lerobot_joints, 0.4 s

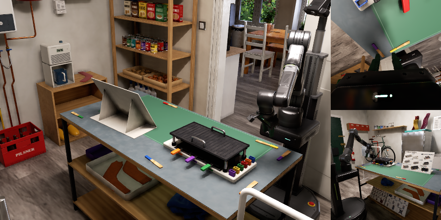R joints -16 38 79 5 86 37, 494 82 155, -39 -2 -92, -35 -92 17, 34. Torso joints 445. Base. Camera 1826 693 875, -65 -65 -40, -71 70 1
{"j1.pos": -16.5, "j2.pos": 38.3, "j3.pos": 78.6, "j4.pos": 5.4, "j5.pos": 85.6, "j6.pos": 37.3, "grip.pos": 31, "t1.pos": 444.8, "forward.pos": 0.0, "left.pos": 0.0, "turn_left.pos": 0.0}

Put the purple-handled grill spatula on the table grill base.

{"j1.pos": -18.8, "j2.pos": 55.6, "j3.pos": 66.8, "j4.pos": 13.3, "j5.pos": 99.8, "j6.pos": 22.3, "grip.pos": 31, "t1.pos": 444.8, "forward.pos": 0.0, "left.pos": -0.1, "turn_left.pos": 0.0}
